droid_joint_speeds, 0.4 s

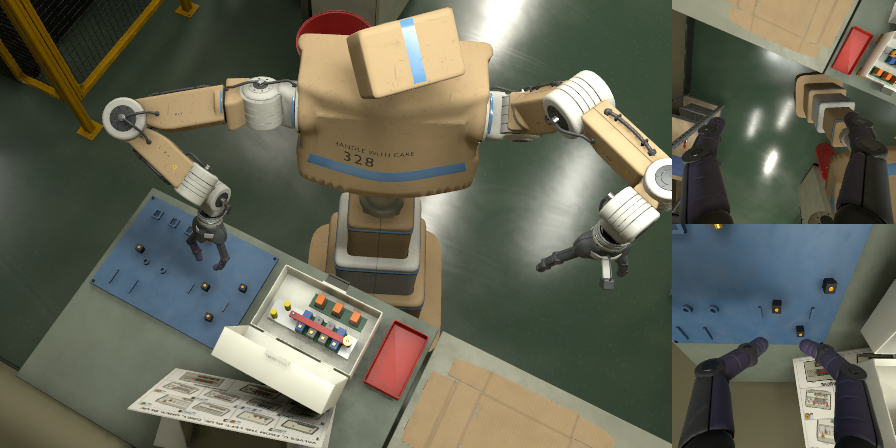R joints 107 82 -133 143 -66 -42 79, 261 -431 137, 35 -15 -92, 42 91 1, 34, tips 0 -25 146, 0 25 147. L joints 155 3 142 69 85 77 -42, 378 372 517, 0 0 -100, 0 -100 0, 126, tips 0 75 146, 0 -74 147. Torso joints 650. Base. Camera 882 -37 1718, -43 -5 -90, -8 100 -1

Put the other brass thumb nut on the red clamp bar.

[-0.36, 1.66, -0.28, -0.15, 1.54, 0.03, -3.01, 0.73, 0.000, 0.000, 0.000, 0.000, 0.000, 0.000, -0.02, 0.00, -0.01, -0.01, 0.01, -0.02, 0.01, 0.00, 0.000, 0.000, 0.000, 0.000, 0.000, 0.000, 0.002, 0.000, 0.000, 0.000]
